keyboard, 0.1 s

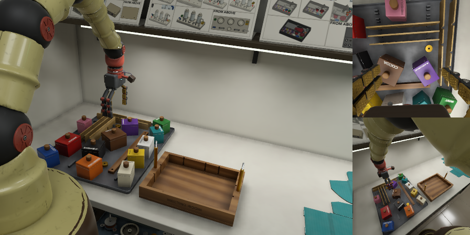R -235 551 1137, 0 100 0, 34 0 94, 132. Base. Camera 1545, 3 45 89, 100 -6 0

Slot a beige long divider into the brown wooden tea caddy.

> f1 w6 x16
